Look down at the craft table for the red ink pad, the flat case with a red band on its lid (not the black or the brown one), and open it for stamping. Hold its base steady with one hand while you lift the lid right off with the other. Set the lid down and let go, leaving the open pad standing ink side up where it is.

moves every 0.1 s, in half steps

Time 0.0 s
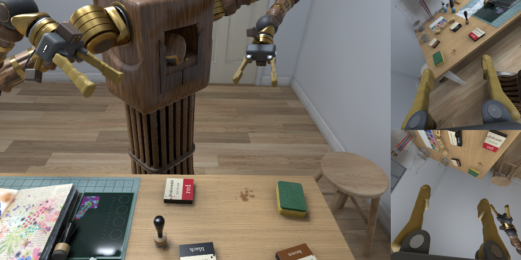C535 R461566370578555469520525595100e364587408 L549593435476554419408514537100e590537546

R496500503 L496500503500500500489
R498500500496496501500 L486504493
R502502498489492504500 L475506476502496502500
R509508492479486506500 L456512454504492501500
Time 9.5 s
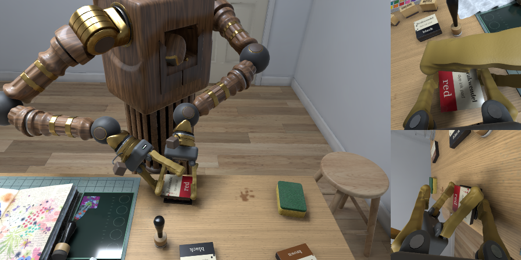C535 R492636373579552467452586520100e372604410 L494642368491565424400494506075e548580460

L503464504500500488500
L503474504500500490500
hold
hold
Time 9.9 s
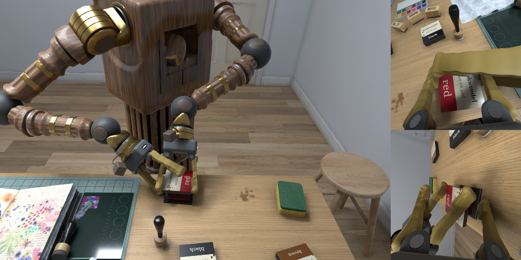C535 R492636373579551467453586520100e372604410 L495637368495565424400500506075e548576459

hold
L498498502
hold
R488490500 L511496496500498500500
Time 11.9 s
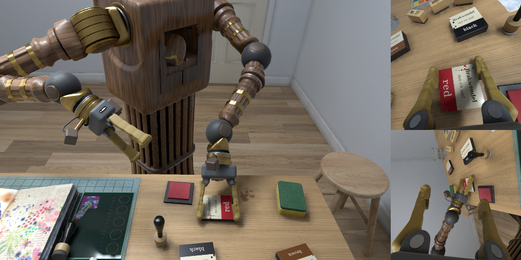C535 R476602364579552467466581547100e361586413 L521647354499564423400500501075e549580461

hold
hold
hold
L498498509
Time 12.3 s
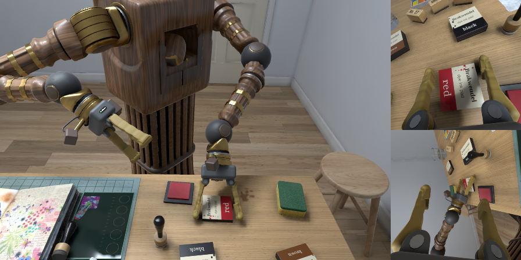C535 R476602364579552467466581547100e361586413 L521647354499564424400500501092e549580461

L498482509
L498458511
L498428521
L499410537500500500500
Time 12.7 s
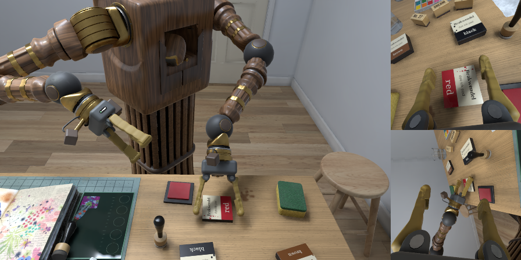C535 R476602364579552467466581547100e361586413 L521642355499565424400500501092e551576461

L500404551
L499412557
L498430551500500500500
L498448541
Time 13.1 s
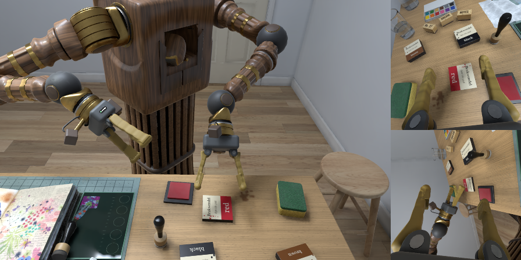C535 R476602364579552467466581547100e361586413 L521627363499564423400500501092e560566465

L497468527
hold
hold
hold
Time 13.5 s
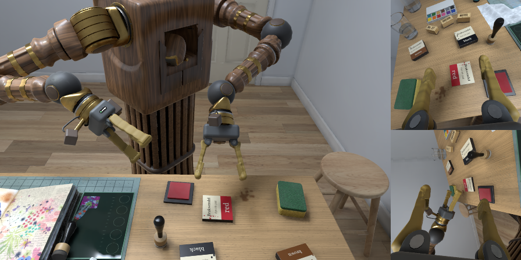C535 R476602364579552467466581547100e361586413 L521623365499564423400500501092e563564467

hold
hold
hold
hold
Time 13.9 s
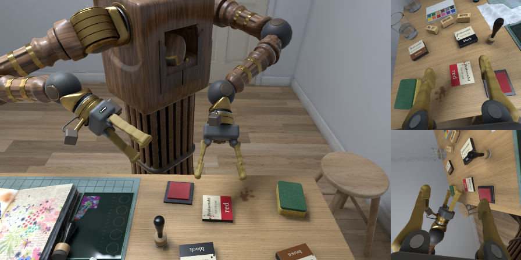C535 R476602364579552467466581547100e361586413 L521623365499564423400500501092e563563467

L495500505
hold
hold
hold
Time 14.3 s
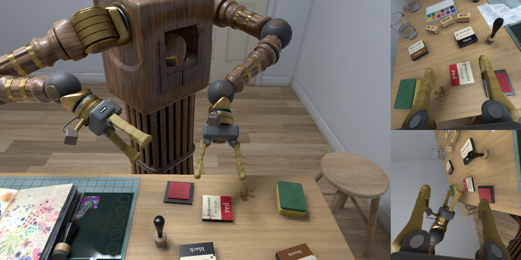C535 R476602364579552467466581547100e361586413 L521623365499564423400500501092e563564467

hold
hold
hold
hold
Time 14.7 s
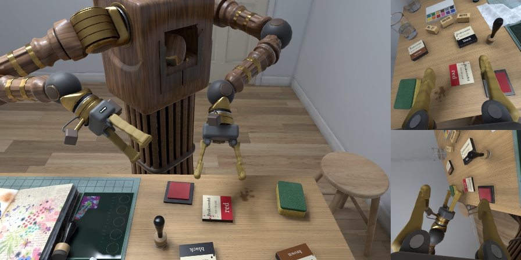C535 R476602364579552467466581547100e361586413 L521623366499564423400500501092e563564467

hold
hold
hold
hold
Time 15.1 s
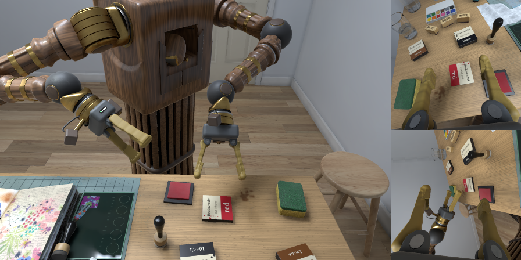C535 R476602364579552467466581547100e361586413 L521623366499564423400500501092e563564467

hold
hold
hold
hold
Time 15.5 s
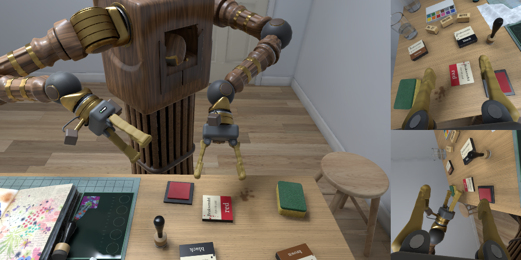C535 R476602364579552467466581547100e361586413 L521623366499564423400500501092e563564467

done
